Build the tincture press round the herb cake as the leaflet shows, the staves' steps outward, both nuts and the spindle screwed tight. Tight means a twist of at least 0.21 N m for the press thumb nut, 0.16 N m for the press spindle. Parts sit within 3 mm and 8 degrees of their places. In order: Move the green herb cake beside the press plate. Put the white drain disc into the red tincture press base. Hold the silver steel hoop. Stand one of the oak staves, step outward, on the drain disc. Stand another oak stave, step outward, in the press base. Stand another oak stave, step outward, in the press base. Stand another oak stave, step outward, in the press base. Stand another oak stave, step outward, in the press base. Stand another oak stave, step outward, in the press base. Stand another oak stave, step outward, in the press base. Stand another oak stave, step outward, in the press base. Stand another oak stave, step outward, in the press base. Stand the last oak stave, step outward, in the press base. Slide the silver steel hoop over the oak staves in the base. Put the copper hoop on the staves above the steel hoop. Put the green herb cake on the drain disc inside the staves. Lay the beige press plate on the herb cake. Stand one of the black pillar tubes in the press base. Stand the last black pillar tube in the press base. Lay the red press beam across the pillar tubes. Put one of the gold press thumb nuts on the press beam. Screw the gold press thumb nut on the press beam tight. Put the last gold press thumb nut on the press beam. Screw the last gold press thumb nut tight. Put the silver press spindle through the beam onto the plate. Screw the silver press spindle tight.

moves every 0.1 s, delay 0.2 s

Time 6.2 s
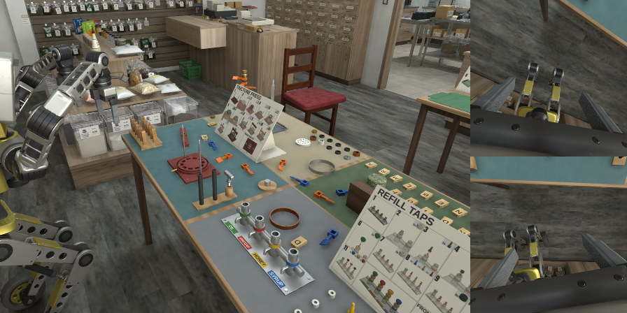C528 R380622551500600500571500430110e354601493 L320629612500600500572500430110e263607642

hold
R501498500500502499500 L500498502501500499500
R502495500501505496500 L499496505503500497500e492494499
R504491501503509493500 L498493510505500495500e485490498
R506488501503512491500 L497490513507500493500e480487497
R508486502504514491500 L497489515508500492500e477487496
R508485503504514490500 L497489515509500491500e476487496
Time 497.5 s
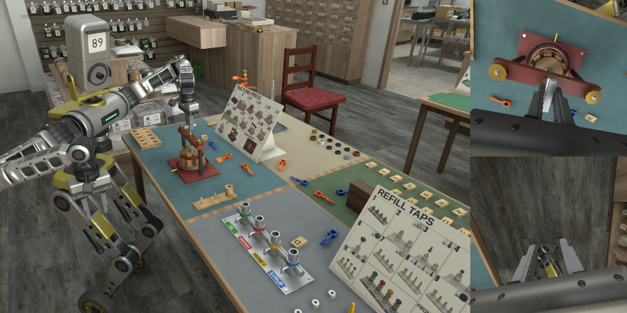C528 R396660455500600500418500443038e327627449 L450653596500600500445500583016e434600666

L500500499500544500500
L501500499500551500500e502505500
L501500499500554500500
L501500499500555500500
L500500499500554500500
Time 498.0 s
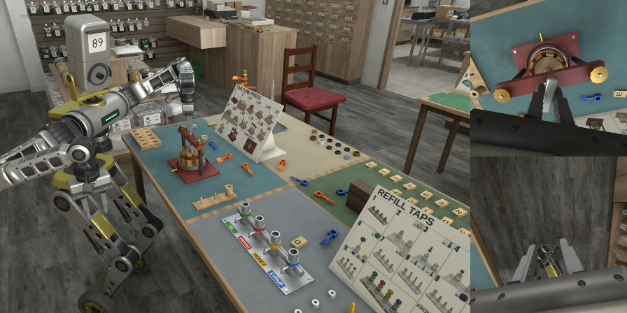C528 R396660455500600500418500443038e327627449 L450653596500600500503500600016e435602666

L500500500500554500500e502505501
L500500500500554500500
L500500500500554500500
L500500500500554500500
L500500500500554500500e502505500
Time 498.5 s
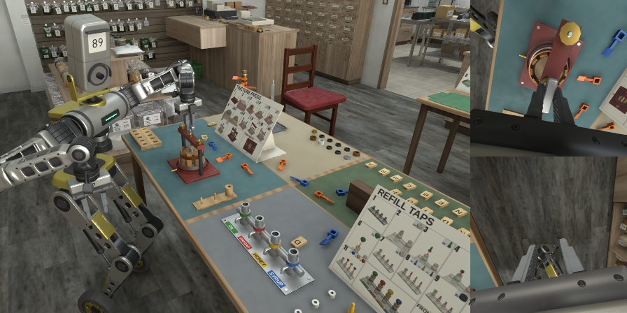C528 R396660455500600500418500443038e327627449 L450653596500600500585500553016e436606666

L500499499500554501500
L500499499500554501500
L500499499500554500500
L500499499500553500500e501504499
L500500500500553500500
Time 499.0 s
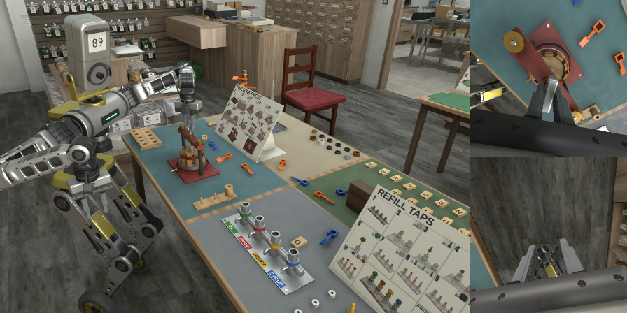C528 R396660455500600500418500443038e327626449 L450653596500600500591500458016e438609666

L500500500500554500500
L500500500500554500500
L500500500500554500500e502503499
L500500500500554500500
L500500500500554500500
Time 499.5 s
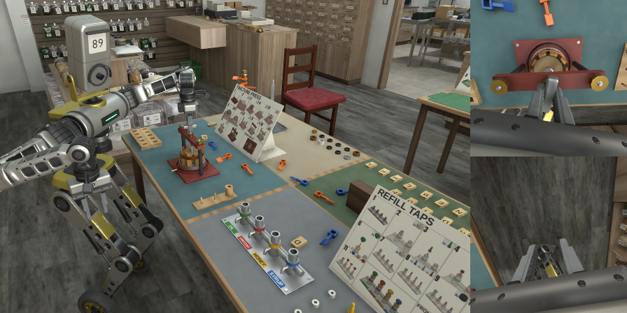C528 R396660455500600500418500443038e327627449 L450653596500600500516500401016e439613665

L499500500500553500500
L499500500500547500500
L499500500500536500500e500501499
L499500500500522500500
L499500500500510500500
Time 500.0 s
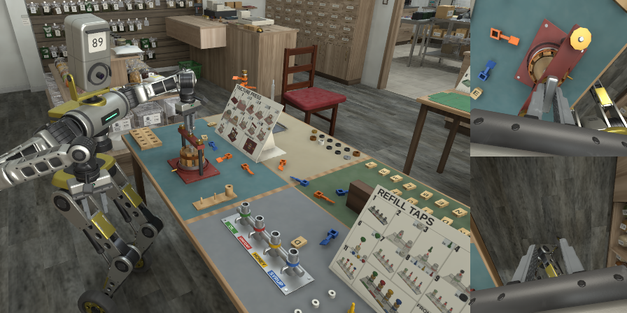C528 R396660455500600500418500443038e327626449 L450653596500600500429500429016e440616665

hold
hold
L499500500500500500540
L499500500500499500540
L500500500500499500540
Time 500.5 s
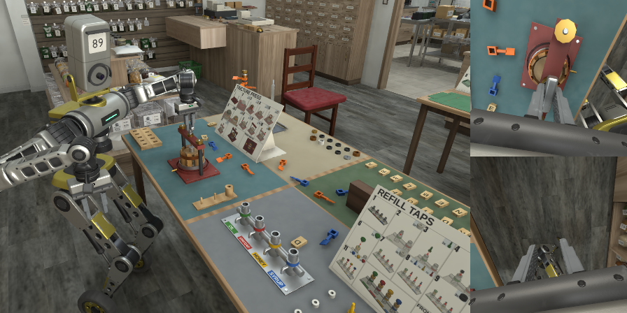C528 R396660455500600500418500443038e327627449 L450653596500600500416500445016e439616665

L500500500500500500522
hold
hold
L500500500500498500500
L500500500500488500500
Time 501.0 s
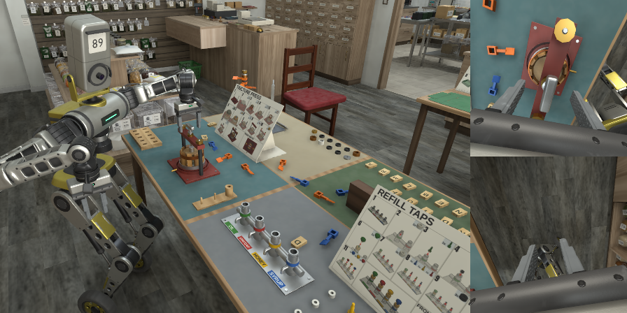C528 R396660455500600500418500443038e327627449 L450653596500600500416500445077e439616665

L500500500500475500500
L500500500500461500500
L500500500500452500500
L500500500500448500500e498493501
L501500501500447500500
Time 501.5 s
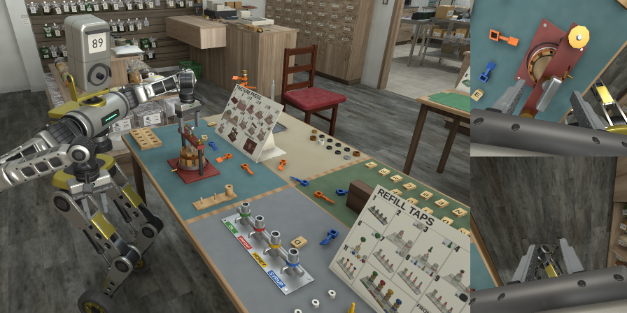C528 R396660455500600500418500443038e327627449 L450653596500600500439500421077e439615665

L501500500500446500500
L500500500500446500500e498493501
L500499499500446500500
L500499500500446500500
L500500500500447500500
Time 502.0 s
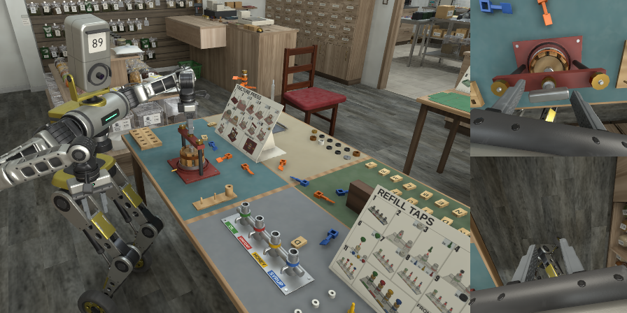C528 R396660455500600500418500443038e327626449 L450653596500600500531500405077e438612665

L500500500500447500500e497493501
L500500499500446500500
L500500499500446500500
L500500500500447500500
L500500500500447499500e496492501
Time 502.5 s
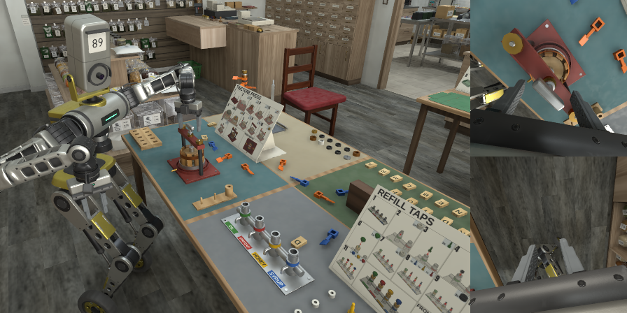C528 R396660455500600500418500443038e327627449 L450653595500600500596500473077e437609665

L500500500500446499500
L500500499500446500500
L501500500500447500500
L501500500500447500500e497492501
L500500500500446500500
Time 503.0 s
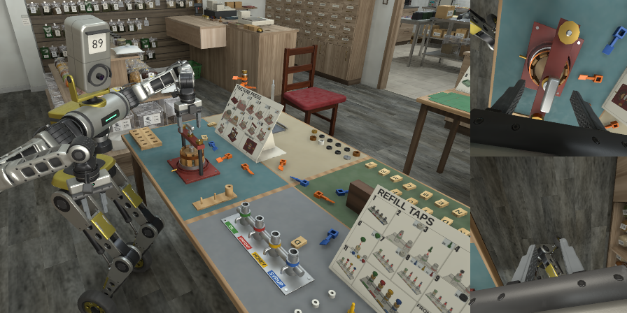C528 R396660455500600500418500443038e327627449 L450653595500600500576500565077e436606666

L499500500500446500500
L499500500500447500500
L500499500500449500500e496491500
L500500500500458500500
L500500500500471500500
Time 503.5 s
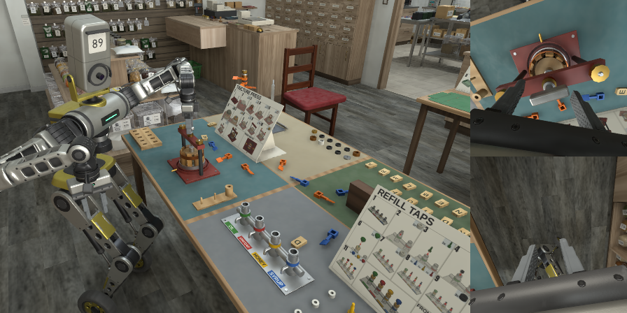C528 R396660455500600500418500443038e327627449 L450653595500600500488500599077e435602666

L500500500500485500500
hold
hold
hold
L500500501500500500495
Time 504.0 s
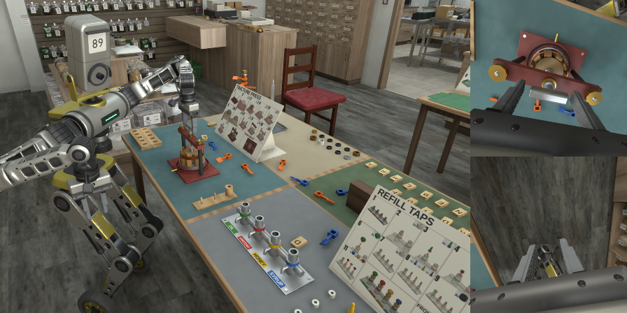C528 R396660455500600500418500443038e327627449 L450653595500600500445500583077e434600666

hold
L500500500500500500495
hold
L500500500500500500495
hold
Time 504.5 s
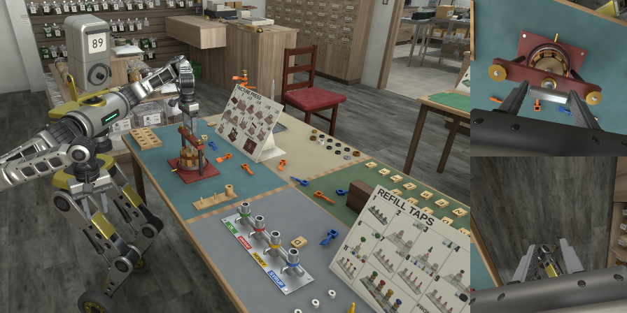C528 R396660455500600500418500443038e327627449 L450653595500600500445500584067e434600666

L500500500500500500495
hold
L500500500500500500495
hold
L500500500500507500500
L500500500500518500500
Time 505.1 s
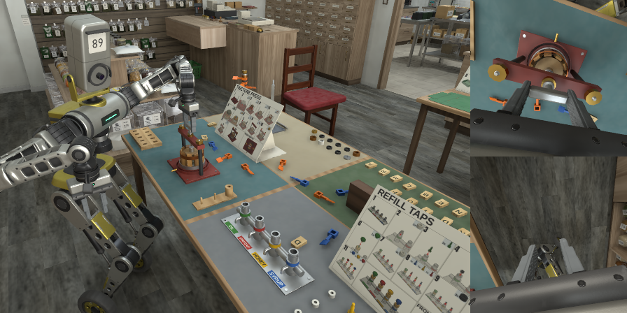C528 R396660455500600500418500443038e327627449 L450653596500600500445500584060e434600666

L500500500500531500500
L500501500500544500500
L500501499500551500500e503505499
L500501499500553500500
L500501499500554500500
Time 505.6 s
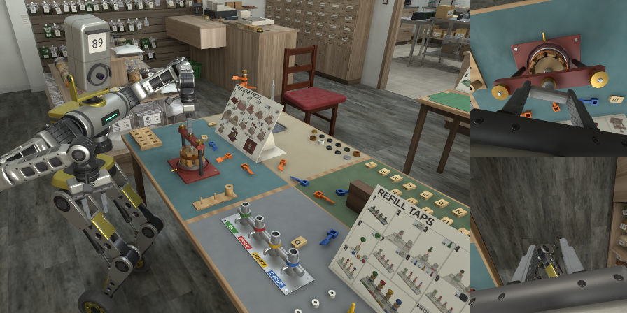C528 R396660455500600500418500443038e327627449 L450653596500600500494500600060e435602666

L500501499500554500500
L501501499500554500500e502505500
L501501499500553500500
L501501499500553500500
L501501499500554500500
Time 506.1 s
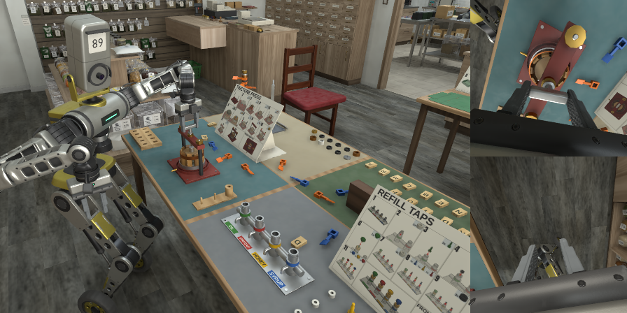C528 R395660455500600500418500443038e327627449 L450653596500600500580500560060e436606666

L500500499500554500500e502505500
L500500499500554500500
L500500499500554500500
L500501499500554500500
L500501499500553500500e501504500
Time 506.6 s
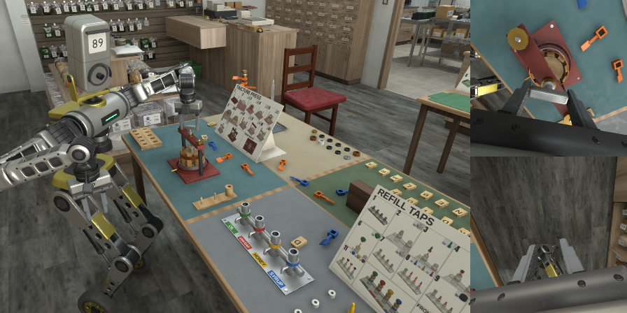C528 R396660455500600500418500443038e327627449 L450653596500600500594500467060e437609666

L500501499500553500500
L500501499500554500500
L500501499500554500500
L500501499500554500500e502504499
L500501499500554501500
